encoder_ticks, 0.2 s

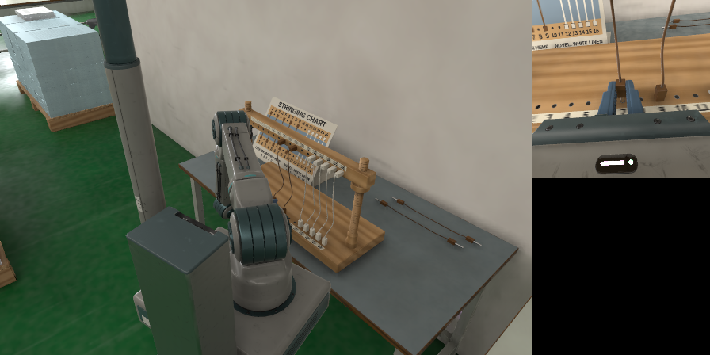R joints -48 76 4 95 -113 70 -10, 560 311 86, 91 -24 -33, -26 -97 0, 13. Torso joints 610. Base. Camera -422 -363 977, 68 49 -55, 58 -81 0
1504,2908,2090,3133,760,2845,1931,13,610,0,0,2048

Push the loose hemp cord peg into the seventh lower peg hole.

1503,2917,2090,3125,762,2843,1930,0,610,0,0,2048
